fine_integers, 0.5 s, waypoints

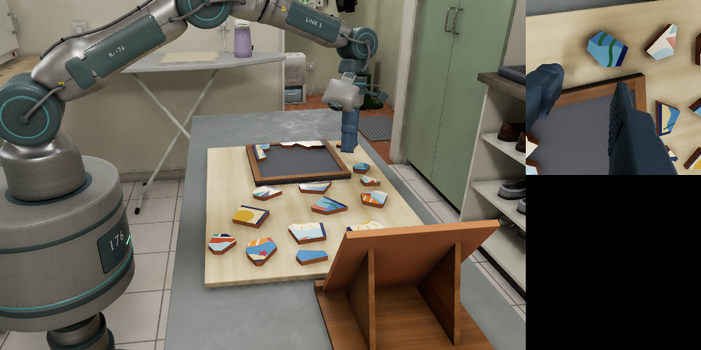R 682 251 933, -4 -20 -98, -19 -96 20, 52. Base. Camera 598 -777 1355, -11 89 -44, 99 12 -2
68176,25111,93330,29228,-2914,-229,5191,0,0,0

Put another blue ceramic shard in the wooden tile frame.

71321,22969,92099,29143,-4262,-282,5192,-3,2,-2
